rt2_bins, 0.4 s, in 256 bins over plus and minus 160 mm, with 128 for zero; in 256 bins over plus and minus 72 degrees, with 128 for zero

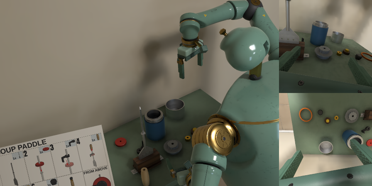R 446 -97 331, 0 0 -100, 0 100 0, 110. L 302 149 93, 86 -50 -10, -51 -86 0, 110. Base. Camera -429 958 1223, 61 -53 -59, -70 -70 -10

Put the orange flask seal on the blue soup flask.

0 128 128 128 128 128 128 0 128 128 128 128 128 128 0 136 136 128
